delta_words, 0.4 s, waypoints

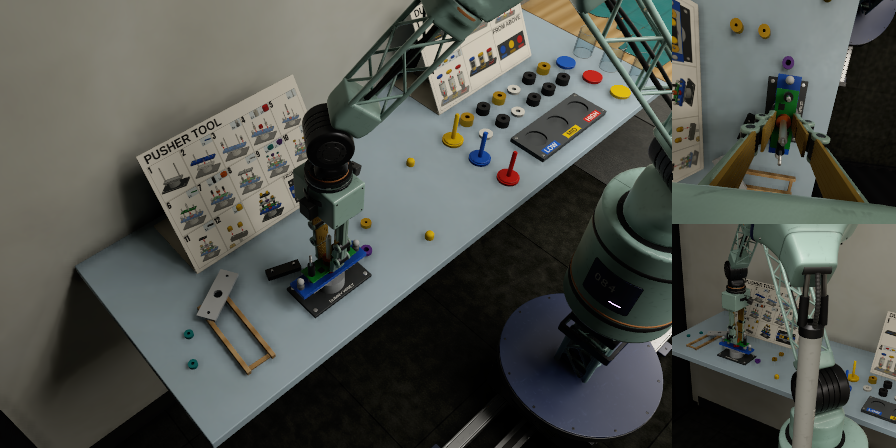R -17 1090 827, 0 100 0, 66 0 -75, 40. Base. Camera 1197, 0 77 64, 100 0 0

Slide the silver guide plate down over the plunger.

R left 13 up 93 near 1 ccw 1 open 1 B500500500
